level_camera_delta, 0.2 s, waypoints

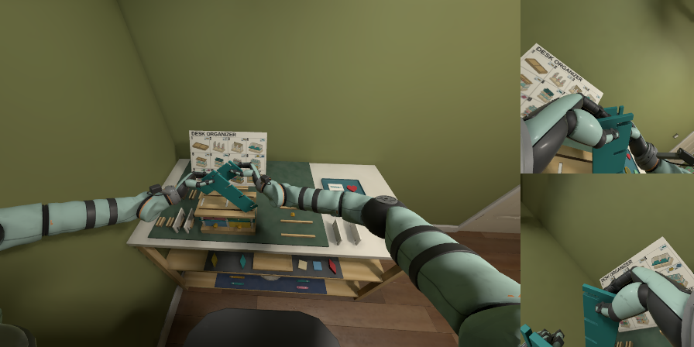R -101 430 482, -100 0 7, 7 -6 100, 1, tips 13 32 104, 18 45 105, 3 45 105. L -164 416 414, 100 0 4, 4 -1 -100, 0, tips 13 -33 104, 18 -46 106, 3 -46 105. Base. Camera 1544, 0 68 73, 100 0 0

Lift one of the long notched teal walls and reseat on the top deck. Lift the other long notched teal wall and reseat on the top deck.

R500502500500500500499t501513495i500491496m500495498 L500498500500500500499t501487495i499509497m501505497 B500500500
